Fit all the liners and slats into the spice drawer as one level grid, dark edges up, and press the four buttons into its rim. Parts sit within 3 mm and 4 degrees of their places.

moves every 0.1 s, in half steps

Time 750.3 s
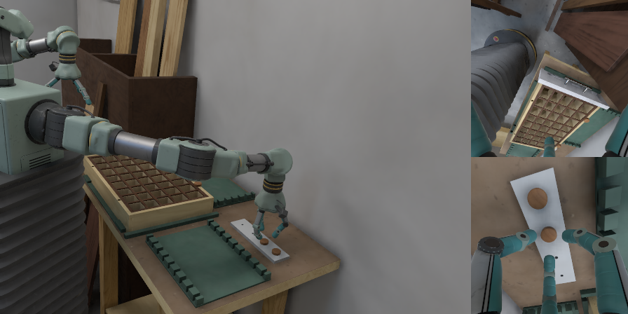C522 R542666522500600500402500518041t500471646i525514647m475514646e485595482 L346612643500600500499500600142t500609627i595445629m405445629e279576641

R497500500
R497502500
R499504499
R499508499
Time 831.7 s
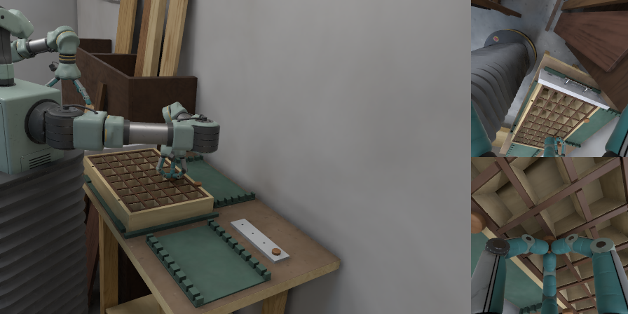C522 R458659589500600500410500543005t500490632i510506632m491505633e486594525 L346612643500600500499500600142t500609627i595445629m405445629e279576641

Rt500499500i496498500m504497500
Ri496497500m500499500
Rt500501499i499499499m501499499
Rt500504498i497498497m504498497
Rt500505498
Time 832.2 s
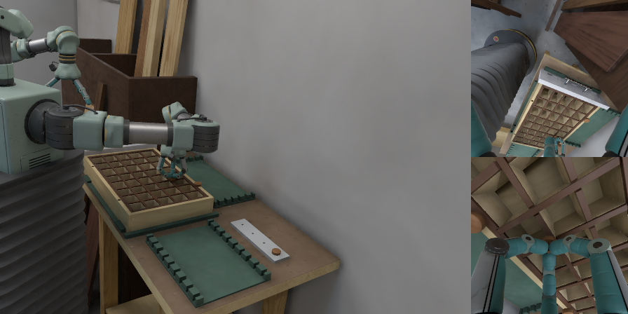C522 R458659589500600500410500543003t500490632i508504632m492504632e486594525 L346612643500600500499500600142t500609627i595445629m405445629e279576641

Ri496498497m505498497
hold
hold
hold
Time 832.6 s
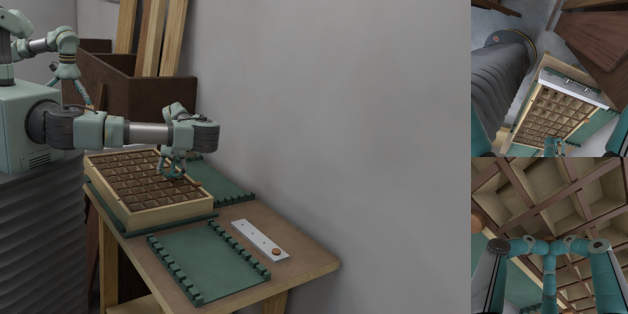C522 R458659589500600500410500543002t500491632i508504632m492505632e486594525 L346612643500600500499500600142t500609627i595445629m405445629e279576641

R497496497
hold
R499494499
R499494499
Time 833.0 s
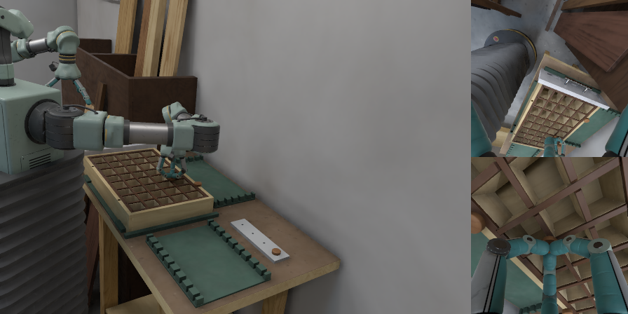C522 R458659589500600500410500543002t500491632i508504632m492505632e486594525 L346612643500600500499500600142t500609627i595445629m405445629e279576641

R499492499
R499492499
R499492499
hold
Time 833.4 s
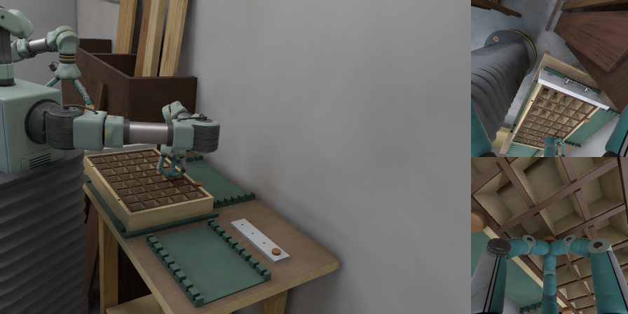C522 R458658589500600500410500543002t500491632i508504632m492505632e486593525 L346612643500600500499500600142t500609627i595445629m405445629e279576641

R499494499
hold
Ri496499498
hold
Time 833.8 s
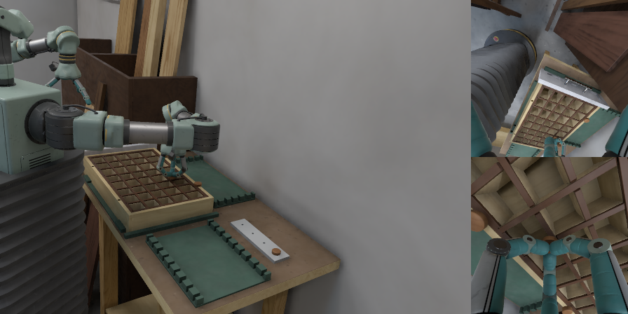C522 R458658589500600500410500543002t500491632i508504632m492505632e486593525 L346612643500600500499500600142t500609627i595445629m405445629e279576641

hold
L503500494499502496500t500491507i492505506m508505506
L510500490497502492500t500488510i488507509m512507509
L520502483494504486500t500489509
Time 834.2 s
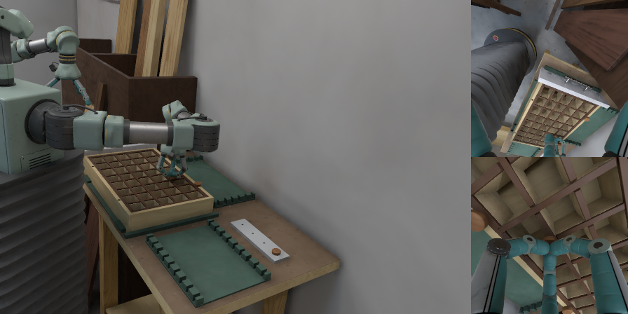C522 R458658589500600500410500543002t500491632i507505632m492505632e486593525 L347612643502600499500501600142t500602633i589449634m411449634e279577641

L528504477493506482500t500488509i491505507m510505507
L537504469489510477500t500488508i490506508m511506508
L542506466487512473500t500488507i489506508m511506508
L545506466487512470500t500490506i488507507m510506507
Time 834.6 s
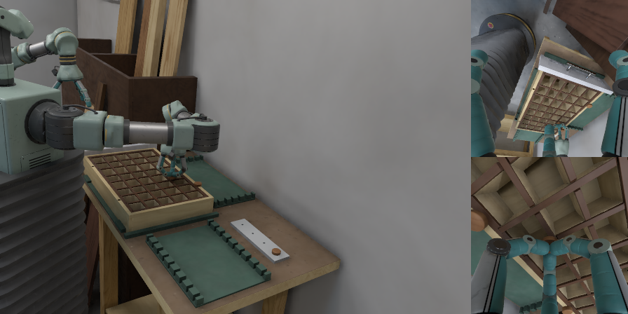C522 R458658589500600500410500543002t500491632i507505632m492505632e486593525 L353613638514599493505506600142t500588643i577455643m423455643e280583643

L547508467489510469500t500492504i488507504m510506504
L547508467489510469500t500494502i489506502m510506502e516570504
L547508465489510469500t500494500i489506500m510506500
L547508465490510467500t500494500i490506500m510506500
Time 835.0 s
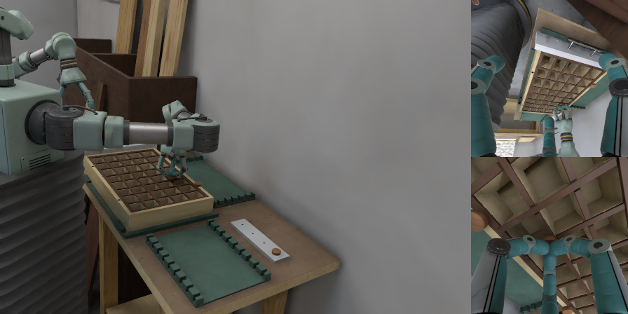C522 R458658589500600500410500543002t500491632i507505632m492505632e486594525 L361615632530594485513511598134t500578647i563464647m436463647e283594643

L548506466490510467500t500494500i491506500m509506500
L549508467490510467500t500490500i490506500m510506500
L551510469490510467500t500490500i490506500m510506500
L551512469490510467500t500491500i490505500m510505500
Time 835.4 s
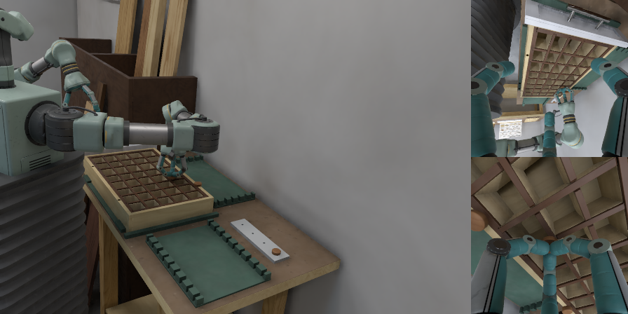C522 R458657589500600500410500543002t500491632i507505632m492505632e486594525 L371616627546586477521514597108t500567647i551471647m448470647e286605643

L551512466491510466500t500492500i490506500m510506500
L549512465491510466500t500492500i490506500m510506500
L547510465491508466500t500491500i490506500m510506500
L547508465493508467500t500490500i490506500m510506500
